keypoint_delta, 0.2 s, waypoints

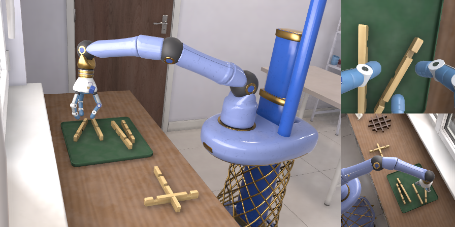R -289 561 1204, 0 98 -21, -100 0 2, 48, tips 0 -32 146, 27 16 146, -28 16 146. Base. Camera 1436, 4 40 92, 100 -10 0

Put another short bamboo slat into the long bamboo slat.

R500500499496499500505500500t500500500i500500500m500500500 B493446500
